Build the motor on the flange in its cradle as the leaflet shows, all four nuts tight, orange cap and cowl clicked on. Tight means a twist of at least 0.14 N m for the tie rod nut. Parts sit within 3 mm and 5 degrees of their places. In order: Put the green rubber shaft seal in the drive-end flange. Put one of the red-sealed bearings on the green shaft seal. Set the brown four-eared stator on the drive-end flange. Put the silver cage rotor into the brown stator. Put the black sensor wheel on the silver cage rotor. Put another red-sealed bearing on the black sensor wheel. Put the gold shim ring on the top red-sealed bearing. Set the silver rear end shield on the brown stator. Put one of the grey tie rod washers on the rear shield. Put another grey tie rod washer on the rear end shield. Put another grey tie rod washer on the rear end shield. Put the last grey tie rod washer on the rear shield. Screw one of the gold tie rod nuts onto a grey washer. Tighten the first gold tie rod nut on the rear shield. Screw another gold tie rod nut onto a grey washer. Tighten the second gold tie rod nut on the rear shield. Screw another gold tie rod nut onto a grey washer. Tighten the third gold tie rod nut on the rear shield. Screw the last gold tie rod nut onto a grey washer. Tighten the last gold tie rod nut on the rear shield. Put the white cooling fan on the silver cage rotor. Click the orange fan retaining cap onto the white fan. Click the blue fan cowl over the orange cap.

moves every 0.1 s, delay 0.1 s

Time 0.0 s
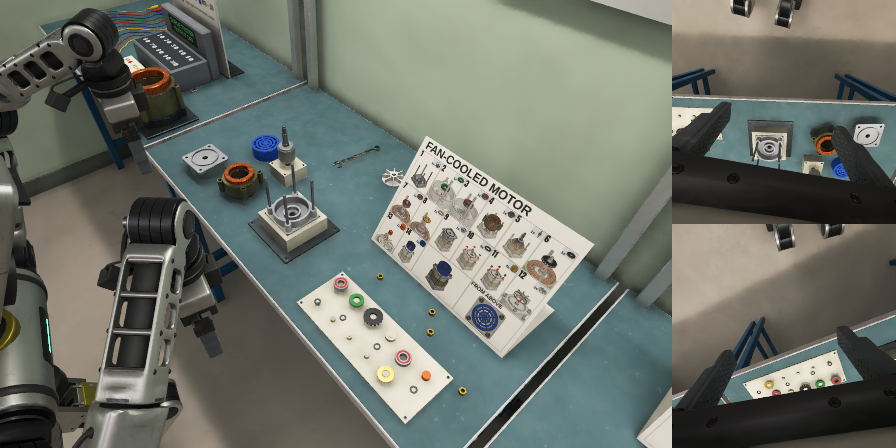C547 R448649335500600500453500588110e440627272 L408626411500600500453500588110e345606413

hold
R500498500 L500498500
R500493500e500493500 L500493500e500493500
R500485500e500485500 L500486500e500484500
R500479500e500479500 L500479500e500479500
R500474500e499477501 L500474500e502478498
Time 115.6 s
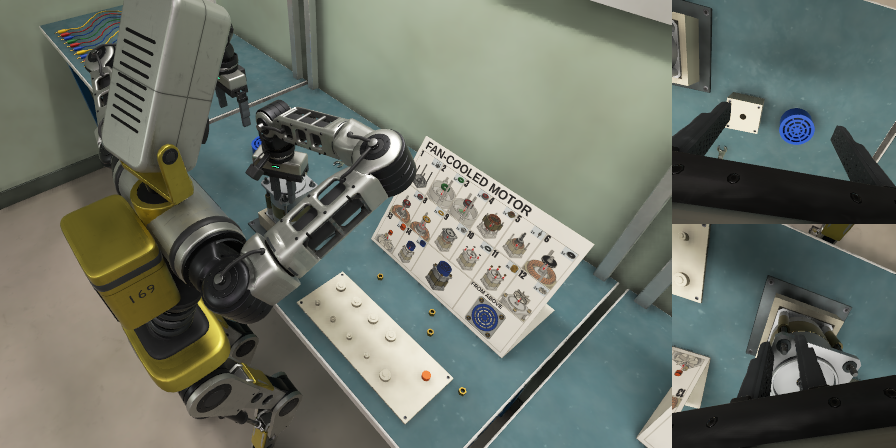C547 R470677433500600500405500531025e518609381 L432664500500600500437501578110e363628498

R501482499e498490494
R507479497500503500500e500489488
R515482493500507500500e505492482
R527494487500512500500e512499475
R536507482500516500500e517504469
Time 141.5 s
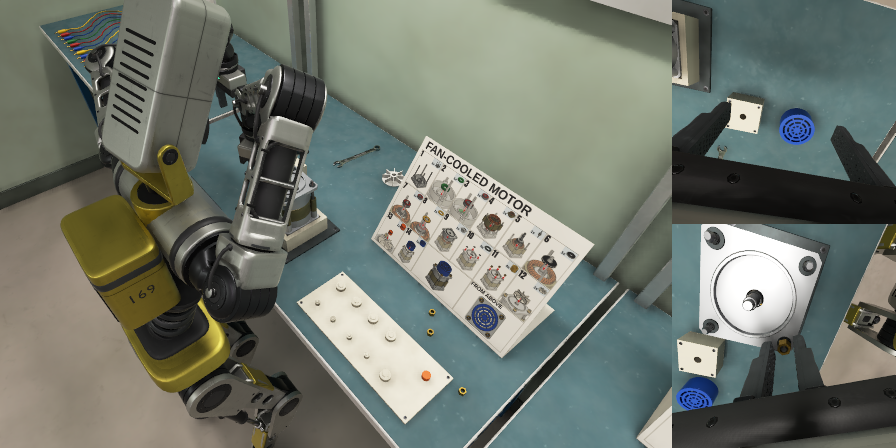C547 R457675448500600500464500407021e485587390 L432664500500600500437501578110e363628498

R500500500500446500500
R500500500500444500500
R500500500500444500500
R500500500500444500500
R500501500500444500500
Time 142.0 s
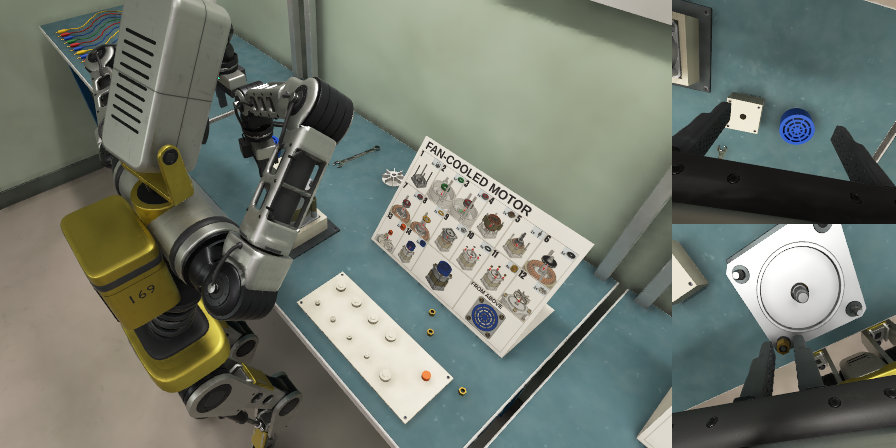C547 R457675448500600500557500418021e496596392 L432664500500600500437501578110e363628498

R500501500500444500500e513514504
R500500500500443500500
R500500500500443500500
R500500500501444500500
R500500500501444500500
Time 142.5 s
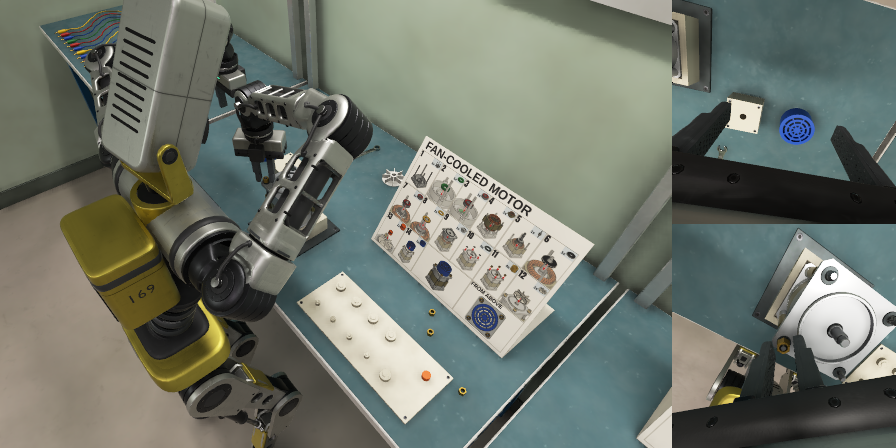C547 R457675448500600500600500509021e503604394 L432664500500600500437501578110e363628498

R500500500500443500500
R500500500500443500500
R500500500500444500500e505512503
R500500500500444500500
R500500500500444499500
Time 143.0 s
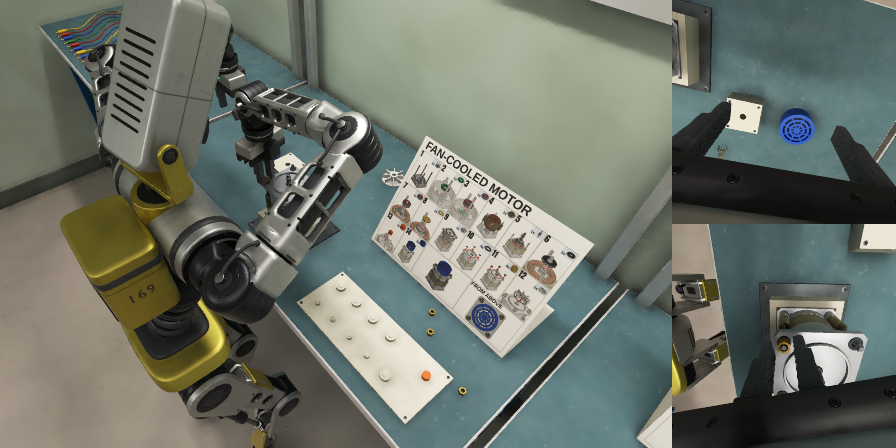C547 R457675448500600500542500591021e507612396 L432664500500600500437501578110e363628498

R500500500500444500500
R500501500500443500500
R500501500500443500500
R500500500500443500500
R500500500500444500500e501508502
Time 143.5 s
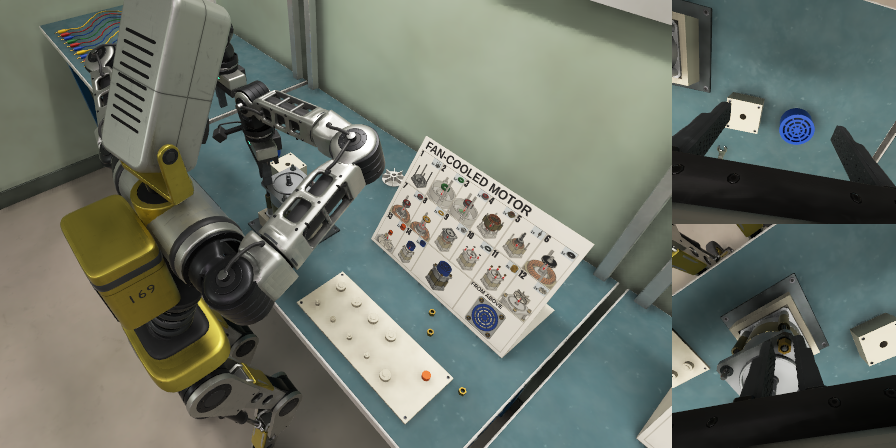C547 R457675448500600500442500582021e509620398 L432664500500600500437501578110e363628498

R500500500500444500500
R500500500500444500500
R500500500500453500500
R500500500500465499500
R499500500500479499500
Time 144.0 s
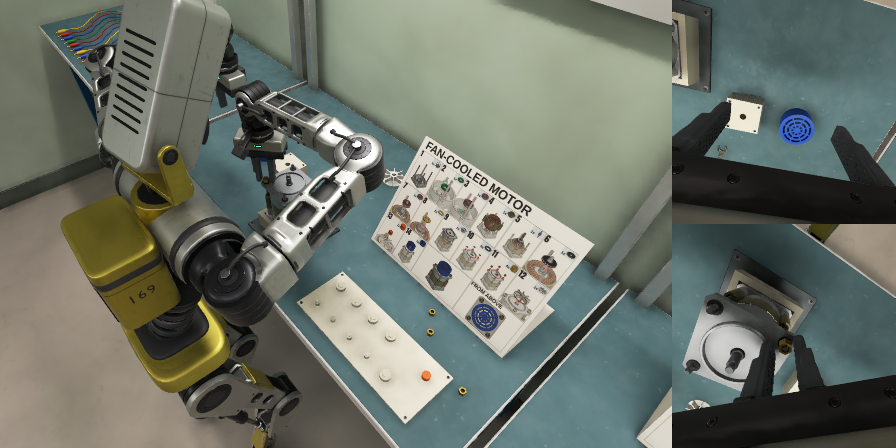C547 R457675448500600500400500501021e510624399 L432664500500600500437501578110e363628498

R500500500500492500500
R500500500
hold
hold
R500500500500500500487
hold
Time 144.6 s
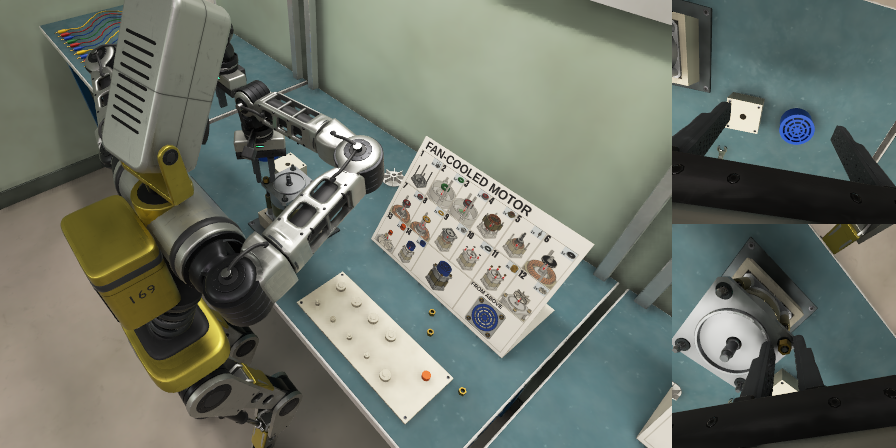C547 R457675448500600500401500489021e510624399 L432664500500600500437501578110e363628498

hold
hold
R501500500500501500495
R501500500500510500500
R501500500500521500500
R501500500500536500500
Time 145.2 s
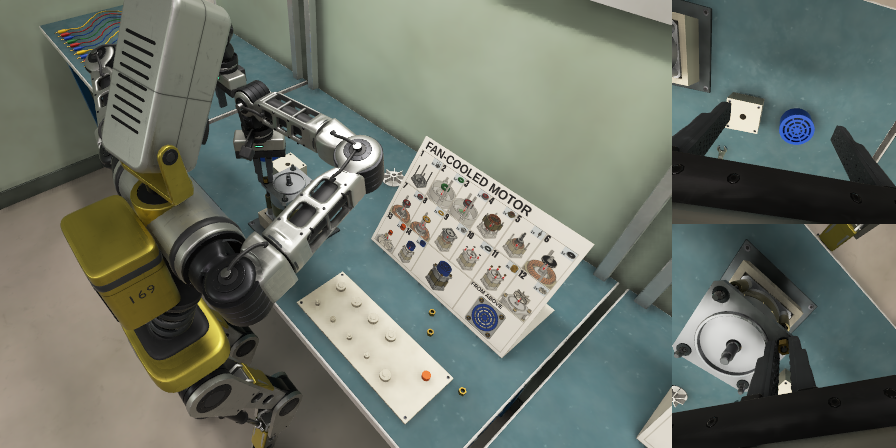C547 R457675448500600500400500503012e510624399 L432664500500600500437501578110e363628498

R501500500500549500500
R501500500500555500500e497487498
R501500500500557500500
R501500500500557500500
R501500500500557500500
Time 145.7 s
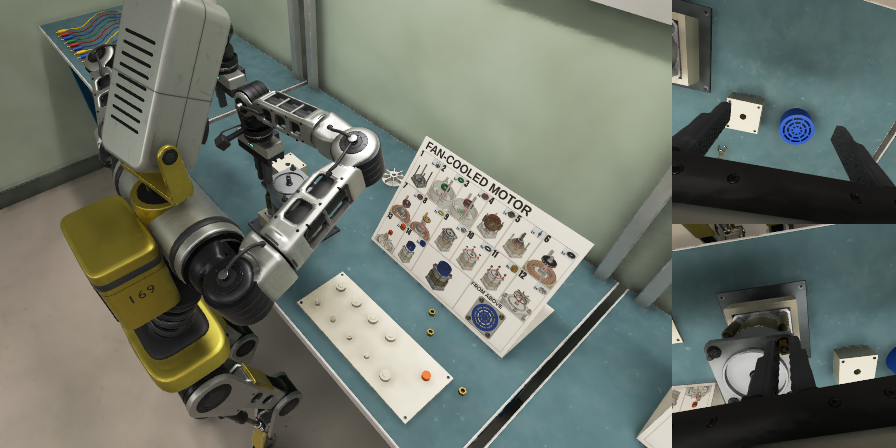C547 R457675448500600500446499584012e509618397 L432664500500600500437501578110e363628498

R501500500499557500500
R501500499499557500500e495485497
R501500499500558499500
R501500499500558499500
R501500499500557500500
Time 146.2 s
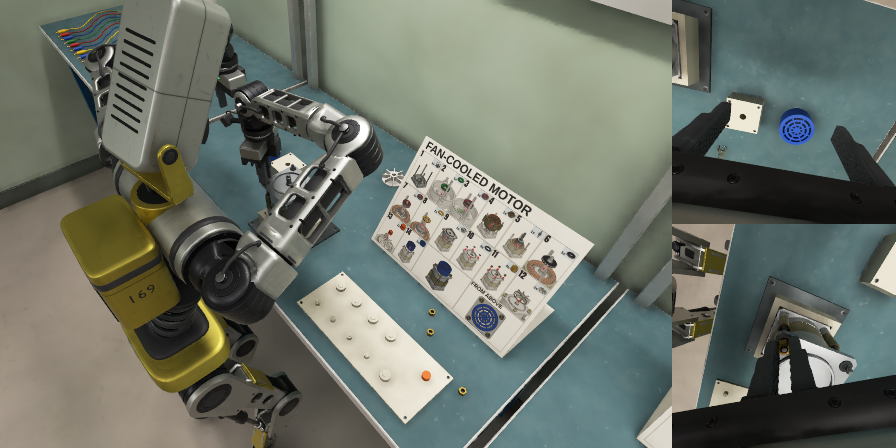C547 R457675448500600501547500588012e506611396 L432664500500600500437501578110e363628498

R501500499499557500500
R501500499499557500500
R501500499499557500500e490482496
R501500499500557500500
R501500499500557499500
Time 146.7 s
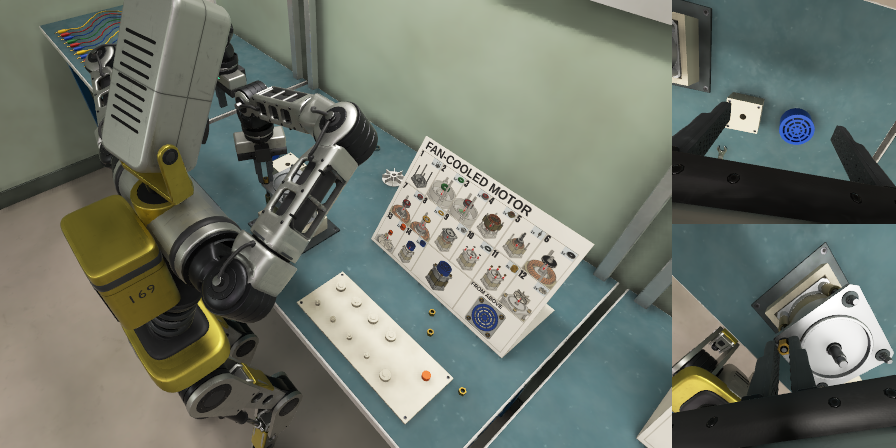C547 R457676448499600501600501504012e502603394 L432664500500600500437501578110e363628498

R501500499499557499500
R500500499499557500500
R500500499500557500500
R500500499500557500500
R500500499499556500500e480482496
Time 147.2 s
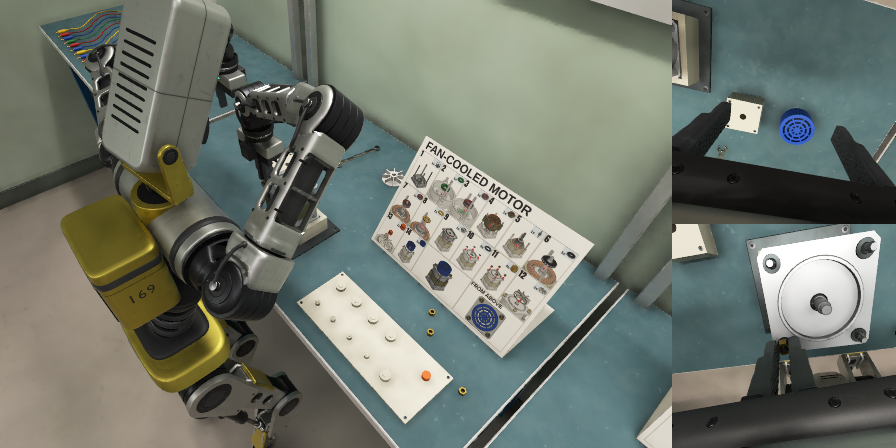C547 R457676448500600501553501415012e495595392 L432664500500600500437501578110e363628498

R500500499499556500500
R500500499500556500500
R500500499500555500500
R500500499500538500500
R500500500499516500500
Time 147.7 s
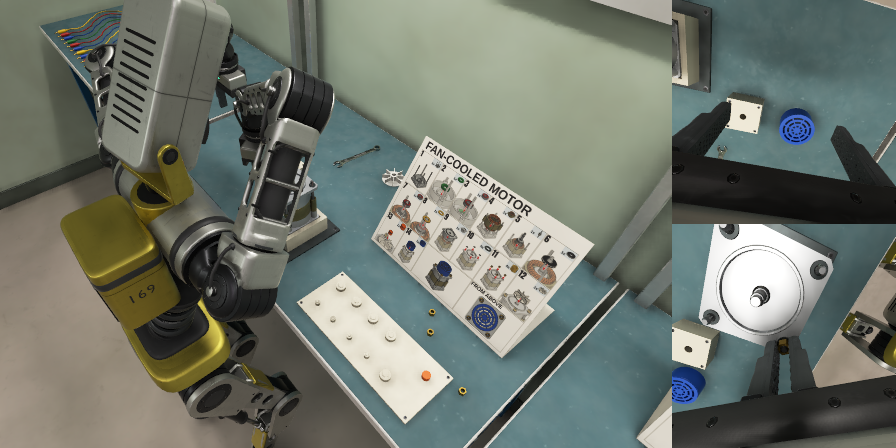C547 R457676448500600501462500407012e485587390 L432664500500600500437501578110e363628498

hold
hold
R500500500500499500515
R500500500500499500509
hold
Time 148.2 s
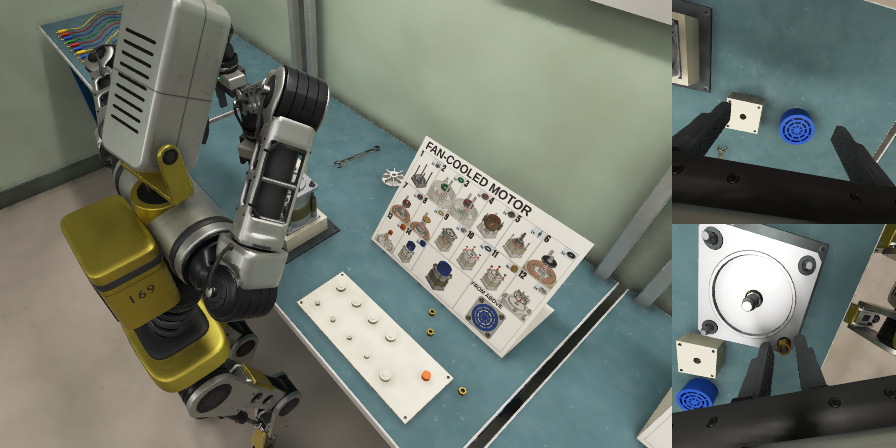C547 R457676448500600500460500408023e484587390 L432664500500600500437501578110e363628498

hold
R500499500500499500500
R500499500500482500500
R500500500500459500500
R500500500500446500500
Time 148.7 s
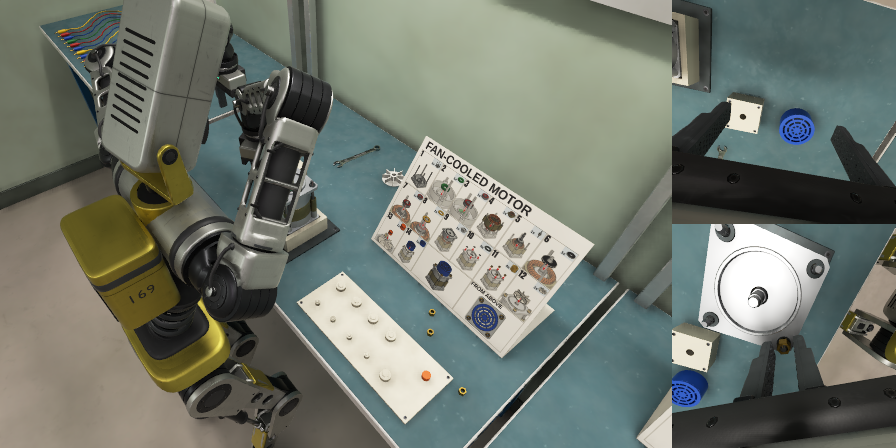C547 R457676448500600500488500401021e488589391 L432664500500600500437501578110e363628498

R500500500501444500500
R500500500501444500500
R500500500500444500500
R500500500500443499500
R500500500500443500500
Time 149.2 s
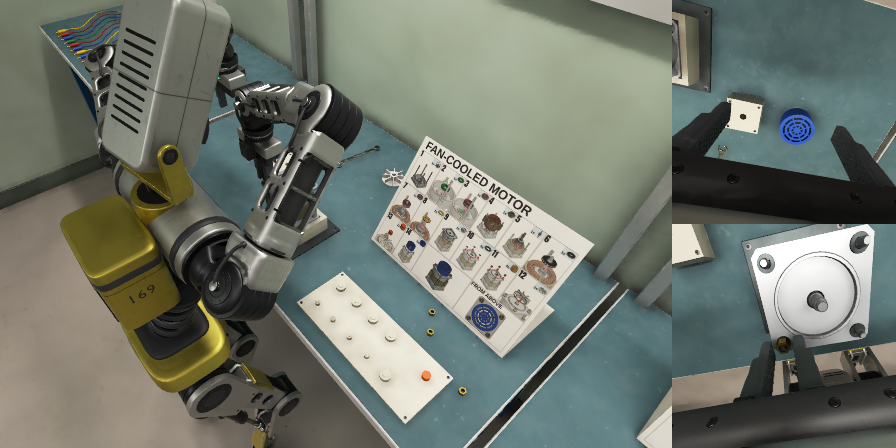C547 R457675448500600500580500440021e498598393 L432664500500600500437501578110e363628498

R500500500500444500500
R500501500500444500500
R500501500500444500500e509513503
R500500500500444500500
R500500500500443500500
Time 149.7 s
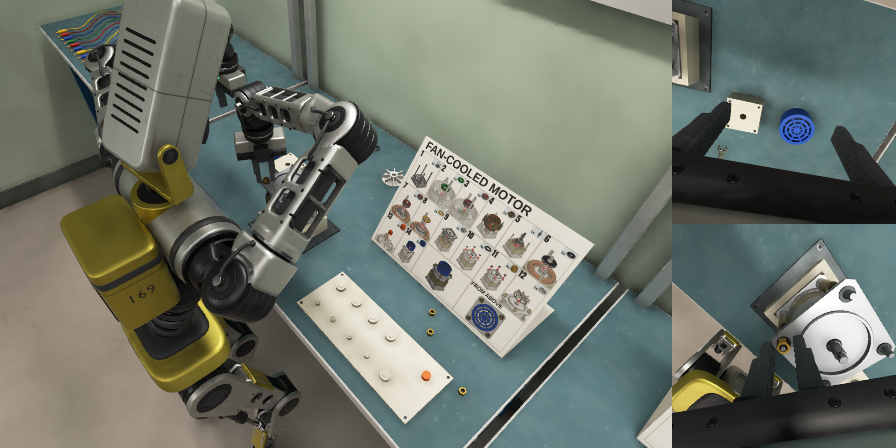C547 R457675448500600500592500539021e504606395 L432664500500600500437501578110e363628498

R500500500500443500500
R500500500500444500500
R500500500500444500500
R500500500500443500500
R500500500500443500500e503510502
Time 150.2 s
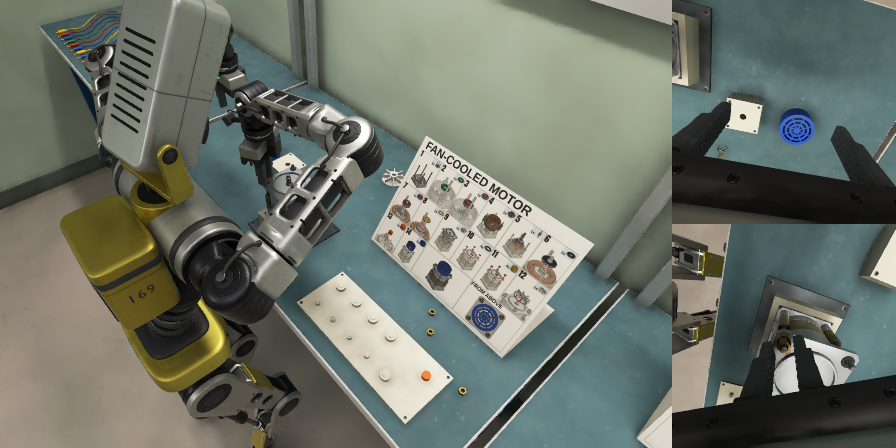C547 R457675448500600500512500599021e508615397 L432664500500600500437501578110e363628498

R500500500500444500500
R500500500500444500500
R500501500500443500500
R500501500500443500500
R500500500500444500500
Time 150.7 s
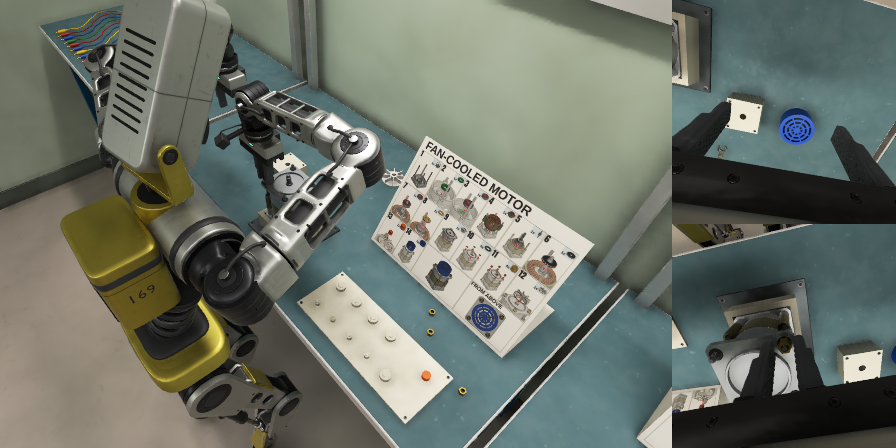C547 R457676448500600500420500560021e509621398 L432664500500600500437501578110e363628498

R499500500500445500500
R500500500500453499500
R500500500500464500500
R500500500500479500500
hold
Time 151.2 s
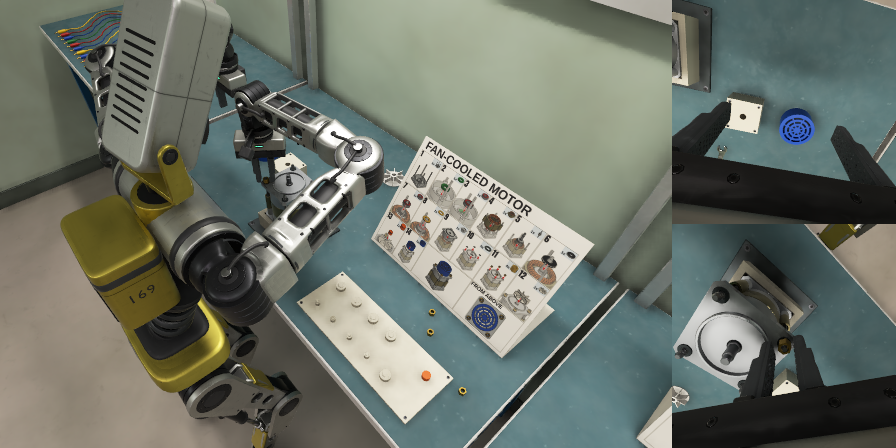C547 R457675448500600500401500490021e510625399 L432664500500600500437501578110e363628498

hold
R500500500500500500479
hold
hold
hold
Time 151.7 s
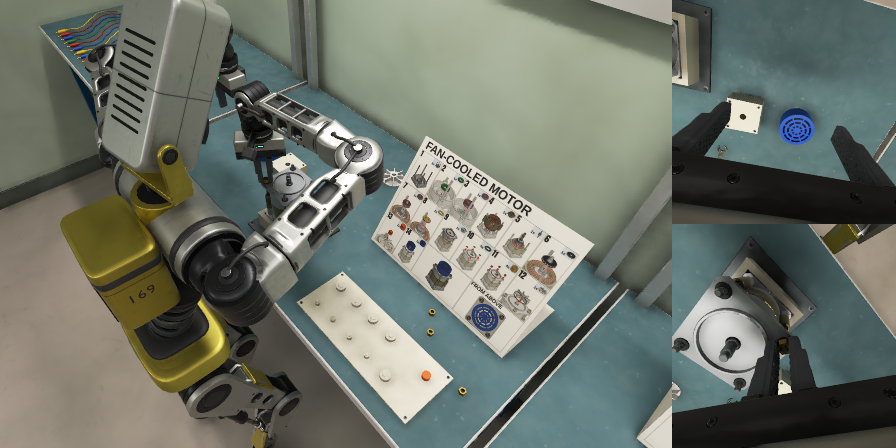C547 R457675448500600500401500488012e510625399 L432664500500600500437501578110e363628498

R501500500500502500500
R501500500500516500500
R501500500500534500500e499491498
R501500500500547500500
R501500500500554500500
R501500500500557500500
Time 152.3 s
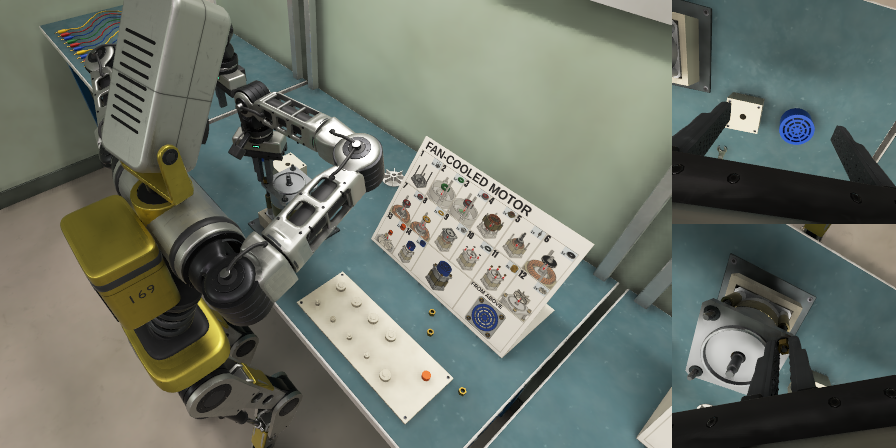C547 R457676448500600500408500540012e509622398 L432664500500600500437501578110e363628498

R501500500500557500500
R501500500500557500500
R501500500499557500500e496485497
R501500500499557500500
R501500499500557499500
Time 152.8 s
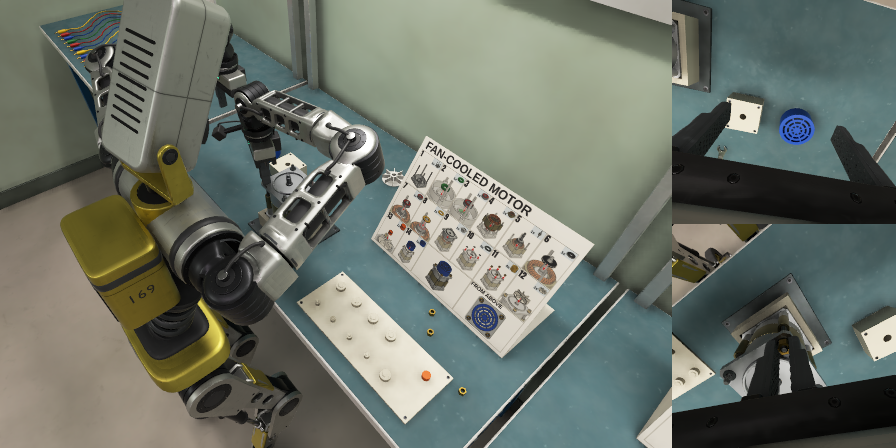C547 R457676448499600500488500599012e508615397 L432664500500600500437501578110e363628498

R501500499500557499500
R501500499500557500500
R501500499500557500500
R501500499499557500500
R501500499499557500500e490482496
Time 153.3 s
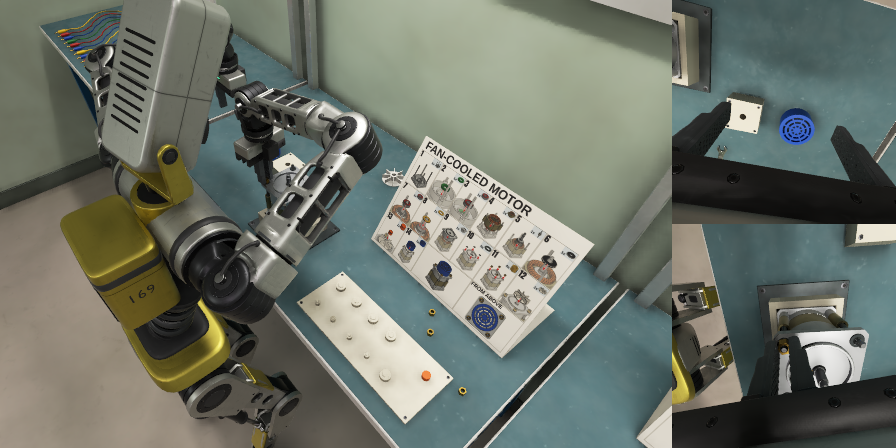C547 R457676448500600501580500560012e505609395 L432664500500600500437501578110e363628498

R501500499499557500500
R501500499500557499500
R501500499500557499500
R501500499499557500500
R500500499499556500500
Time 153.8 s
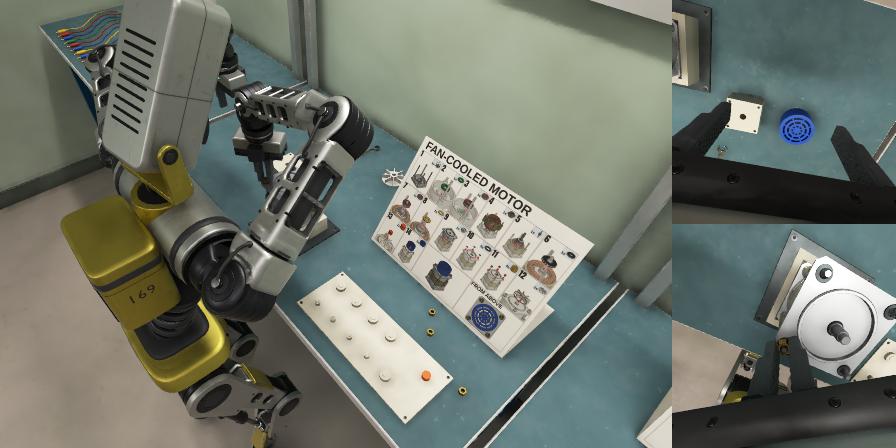C547 R457676448500600501592500460012e500600393 L432664500500600500437501578110e363628498

R500500499499547500500
R500500499500536500500
R500500499500528500500
R500500499500523500500
R500500499499519500500
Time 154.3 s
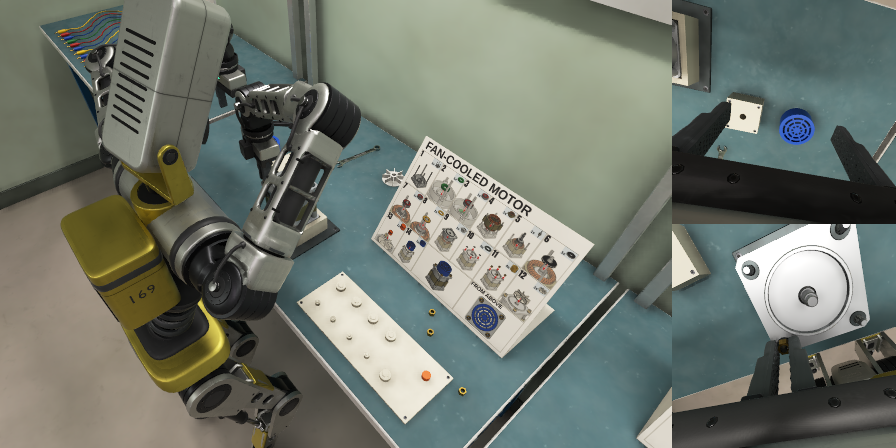C547 R457676448500600501542501409012e495595392 L432664500500600500437501578110e363628498

R500500499499517500500
R500500499500515500500
R500500499500514500500
R500500499500510500500
hold
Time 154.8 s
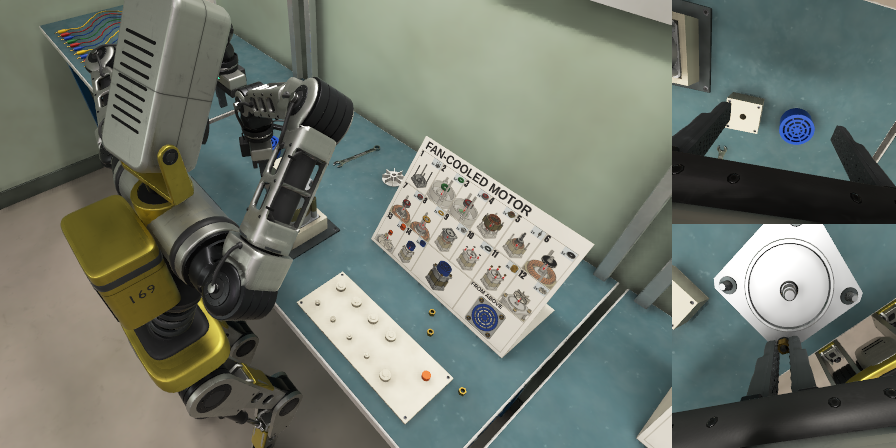C547 R457676448500600500516500401013e492593391 L432664500500600500437501578110e363628498

hold
R501500499499501499514
R501500499499501499511
R500500500500500500500
hold
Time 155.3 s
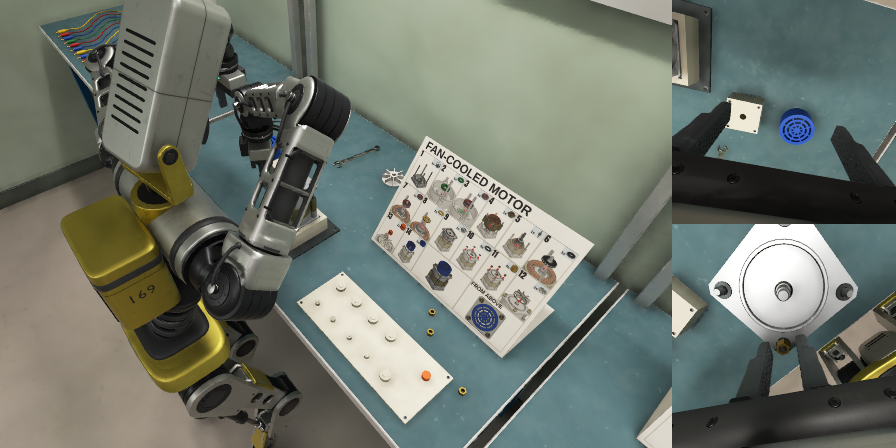C547 R457676448500600500513500401024e492592392 L432664500500600500437501578110e363628498

hold
hold
R501489499500499500500
R504479497500496500500
R514476490500486500500
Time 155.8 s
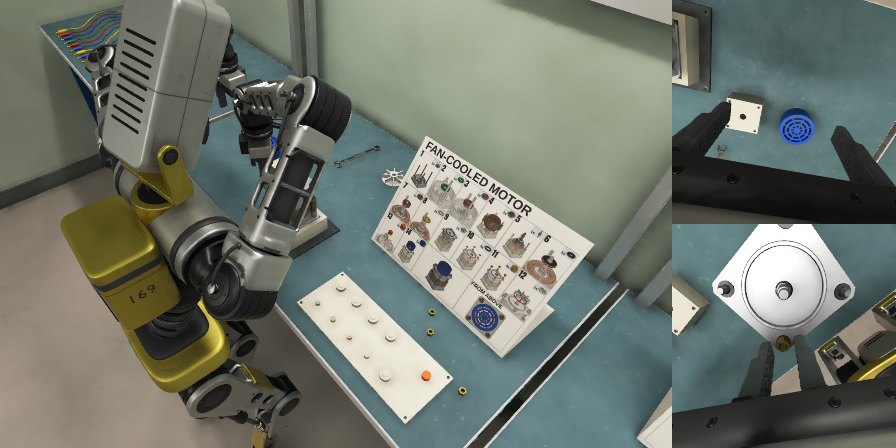C547 R458671447500600500516500401024e493591390 L432664500500600500437501578110e363628498

R526479482500474500500
R538487474500463500500e536502469
R545497469500455500500
R547509467499452500500
R547518467499452499500
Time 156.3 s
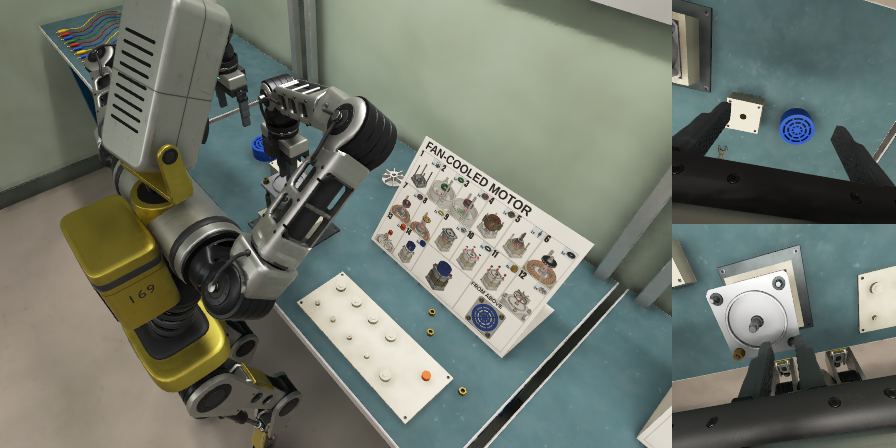C547 R477667434500600500575501434024e513595373 L432664500501600500437501578110e363628498

R546522468500453499500
R545523468500454500500
R545524468499454500500e526528459
R545524468500454499500e520527458
R545523468500454499500e516528456
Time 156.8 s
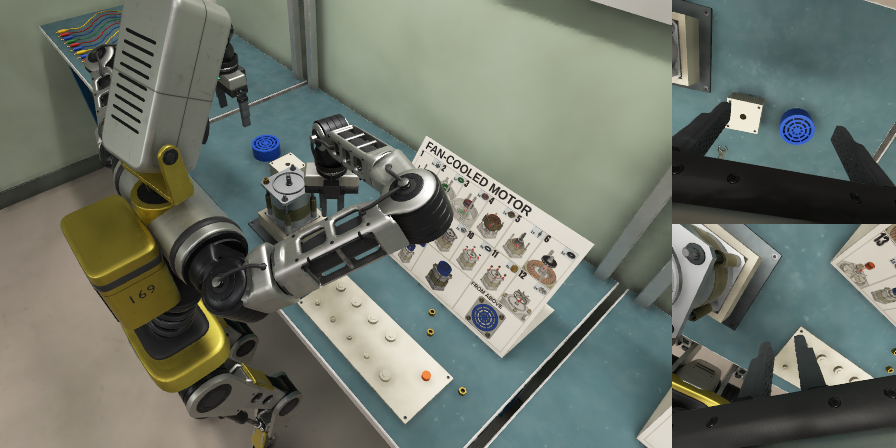C547 R502679416500600500599500514024e529610351 L432664500500600500437501578110e363628498

R545523468500454500500e512529457
R545524469499453500500e507525460
R545524469500453499500
R545523468500453499500
R545523468500454499500
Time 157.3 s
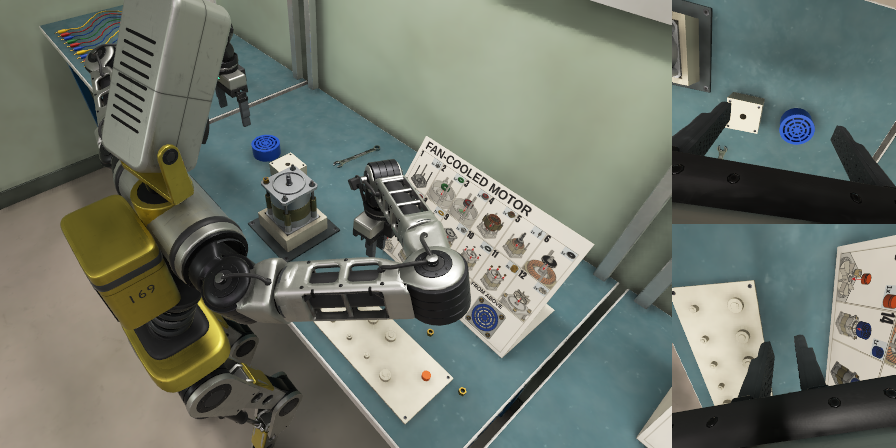C547 R526692399500600500554500584024e532625328 L432664500501600500437501578110e363628498

R546524468500454500500
R545523469500454500500
R542522471500456499500e495512482
R538520474500460499500e495507485
R529515480500469499500
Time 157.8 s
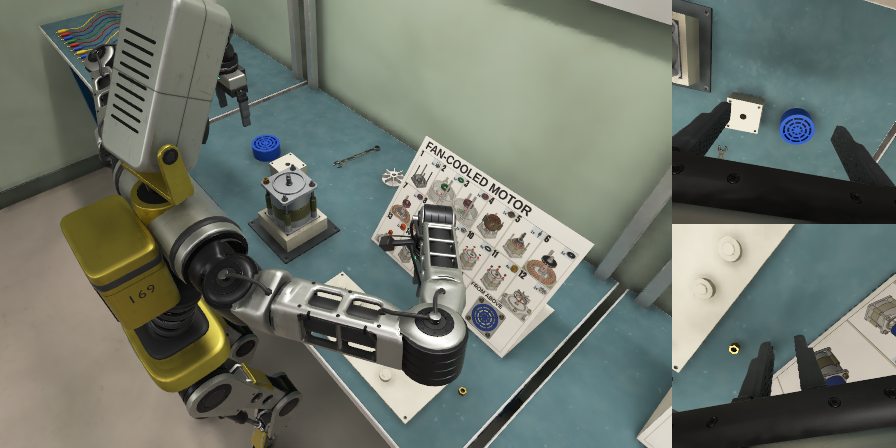C547 R549704383499600501477499597024e529633315 L432664500500600500437501578110e363628498

R519509486499479499500
R510504494499490499500
R503501498500497500500
hold
hold
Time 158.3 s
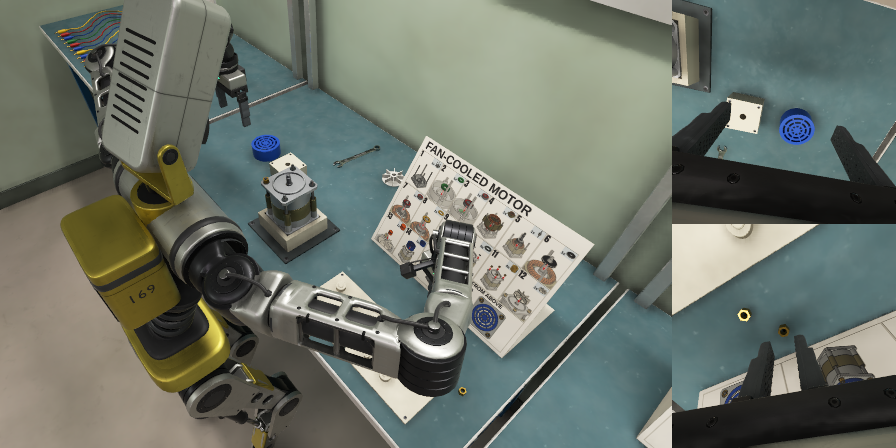C547 R554707379500600500459500591024e529634314 L432664500500600500437501578110e363628498

R500500501
hold
R499504500
R498510500500501500500
R498516499
R499518500500501500500
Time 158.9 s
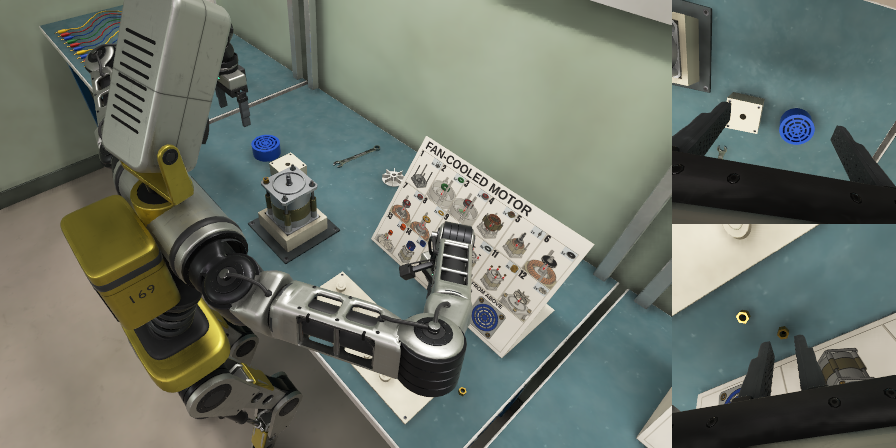C547 R554710379500600500460500592024e529635314 L432664500500600500437501578110e363628498

R499517500
R500512500
R500506499
R500502500
hold
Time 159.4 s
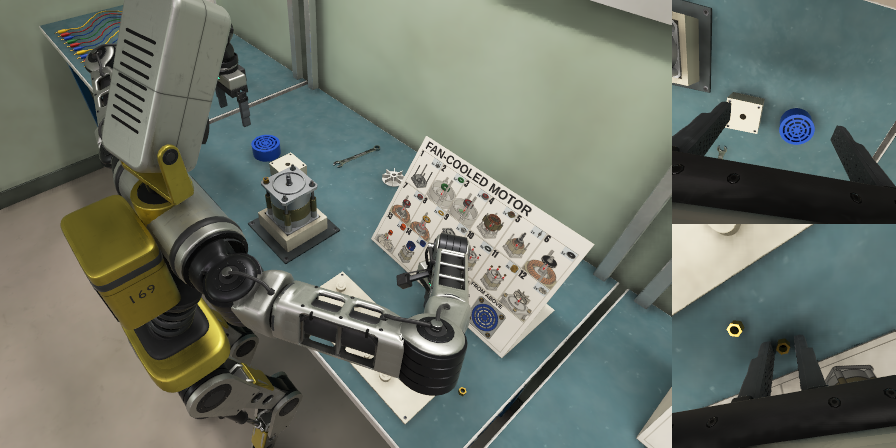C547 R553716379500600500460500592024e530637315 L432664500500600500437501578110e363628498

hold
R500500500500500500485
hold
hold
R500500500500500500495
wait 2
R500489500
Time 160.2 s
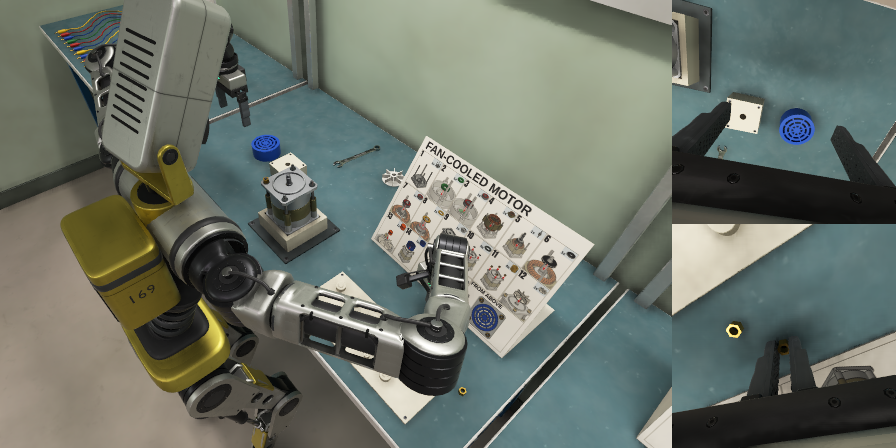C547 R553716379500600500460500592012e530637315 L432664500500600500437501578110e363628498

R498477502500499500500
R489470511500495500500
R478469521500491500500
R469471531500487500500e505483517
R462473537500483500500
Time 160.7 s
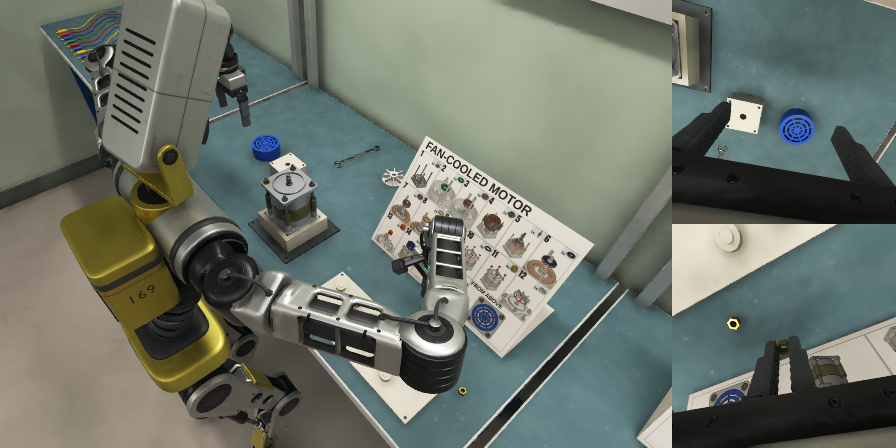C547 R547703385500600500452500588012e530632318 L432664500500600500437500578110e363628498

R459475539499482500500
R459475540500482500500
R459475539500482501500
R459475539500481501500e501481542
R459475540500481500500
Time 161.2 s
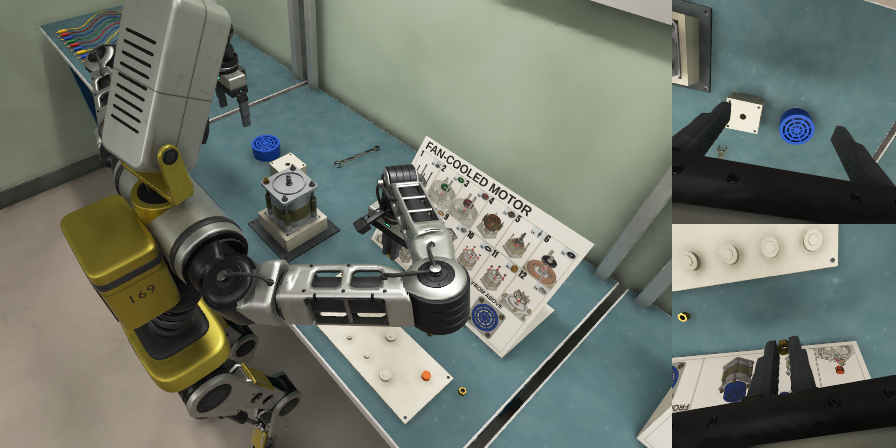C547 R525689406500600500426500567012e533623338 L432664500500600500437500578110e363628498

R459475540501482500500
R459475540501482501500
R459475539500482501500e488484547
R459475540500482500500e484483548
R459476539501482500500e481486546
